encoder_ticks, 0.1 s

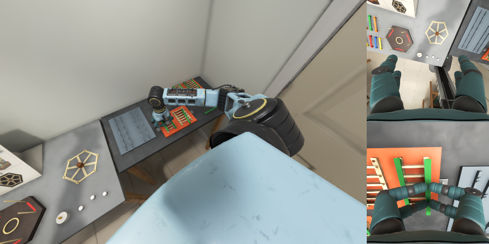R joints 34 48 -51 100 56 -88 -36, 449 -250 832, 0 0 -100, 25 97 0, 1, tips 19 -8 108, 19 9 108, -19 9 108, -19 -8 109. L joints 97 40 -70 76 -90 115 -53, 533 249 1180, 0 0 -100, 0 -100 0, 112, tips 19 66 131, 19 -66 131, -19 -66 131, -19 66 131. Torso joints 745. Base. Head -47 57. Camera 102 -52 1433, 38 -40 -84, -73 -69 0
2439,2596,1466,3182,2680,1046,1638,1,19,-8,108,19,9,108,-19,9,108,-19,-8,109,3156,2505,1250,2915,1022,3359,1445,112,19,66,131,19,-66,131,-19,-66,131,-19,66,131,745,0,0,2048,1517,2691

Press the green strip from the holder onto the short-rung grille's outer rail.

2437,2594,1464,3173,2679,1052,1631,0,19,-6,108,19,5,106,-19,6,106,-19,-4,106,3156,2505,1250,2916,1022,3359,1446,112,19,66,131,19,-66,131,-19,-66,131,-19,66,131,745,0,0,2048,1518,2691
